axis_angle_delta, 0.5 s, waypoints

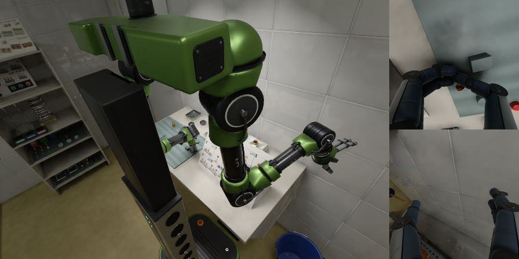R 539 -436 294, 78 -37 -50, 51 -9 86, 126, tips 0 -75 146, 12 74 147, -12 74 147. L 320 304 16, 0 0 -100, 37 93 0, 0, tips 0 6 128, 12 -5 130, -12 -6 131. Base. Camera -224 -472 939, 48 63 -61, 73 -67 -12

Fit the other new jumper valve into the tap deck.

right position: 0.0 0.0 0.0; thumb: 0.0 0.0 0.0; index: 0.0 0.0 0.0; middle: 0.0 0.0 0.0
left position: -0.1 0.0 2.7; rotation: -0.14 0.58 -0.81 0.1; thumb: 0.0 -0.2 -0.1; index: 0.0 0.1 -0.1; middle: 0.0 0.3 -0.1
base: 0.0 0.0 0.0
